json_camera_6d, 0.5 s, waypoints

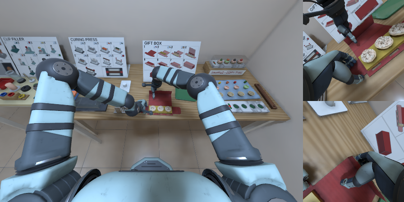R 11 -47 748, -4 83 56, -8 -56 82, 60, tips 13 3 104, 18 75 106, 3 75 105, -11 76 102. L -42 54 686, 21 54 81, -4 84 -55, 39, tips 12 -13 105, 18 -65 105, 3 -65 105, -10 -66 102. Base. Head 0 54. Camera 606, 0 -58 -81
{"right": {"position": [0.011, -0.047, 0.748], "rotation": [-0.996, 0.013, -0.091, -0.083, -0.564, 0.822], "gripper": 0.060, "thumb": [0.013, 0.003, 0.104], "index": [0.018, 0.075, 0.106], "middle": [0.003, 0.075, 0.105], "ring": [-0.011, 0.076, 0.102]}, "left": {"position": [-0.042, 0.054, 0.686], "rotation": [0.977, -0.079, -0.196, -0.043, 0.836, -0.547], "gripper": 0.039, "thumb": [0.012, -0.013, 0.105], "index": [0.018, -0.065, 0.105], "middle": [0.003, -0.065, 0.105], "ring": [-0.010, -0.066, 0.102]}, "base": [0.000, 0.000, 0.000], "head": [0.000, 0.949]}

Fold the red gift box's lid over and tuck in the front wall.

{"right": {"position": [0.011, -0.046, 0.726], "rotation": [-0.996, 0.010, -0.091, -0.082, -0.533, 0.842], "gripper": 0.060, "thumb": [0.013, 0.003, 0.104], "index": [0.018, 0.075, 0.105], "middle": [0.004, 0.076, 0.105], "ring": [-0.011, 0.076, 0.102]}, "left": {"position": [-0.041, 0.062, 0.692], "rotation": [0.977, -0.084, -0.198, -0.045, 0.821, -0.569], "gripper": 0.043, "thumb": [0.012, -0.013, 0.105], "index": [0.018, -0.066, 0.105], "middle": [0.003, -0.071, 0.108], "ring": [-0.011, -0.071, 0.103]}, "base": [0.000, 0.000, 0.000], "head": [0.000, 0.949]}
